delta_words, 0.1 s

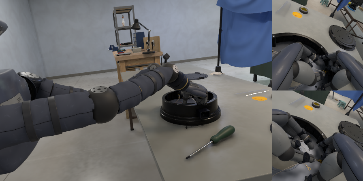R 227 304 750, 10 95 29, 99 -11 4, 59, tips 15 -5 124, 15 94 127, 6 44 75, -10 40 66, -22 39 60. L 214 269 778, 20 52 -83, -93 -16 -32, 8, tips 15 -31 124, 15 -63 126, 6 -43 74, -10 -40 66, -21 -39 60. Camera 368, -3 27 96, 99 11 0

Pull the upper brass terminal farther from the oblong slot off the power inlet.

R down 21 away 1 tipaway 1 tipleft 3 open 1t500501500i499505498m500500500r500500501l500500500 L down 9 near 6 tipaway 4 cw 2 tipright 8 close 1t500500500i500500500m500500500r500500500l500500499
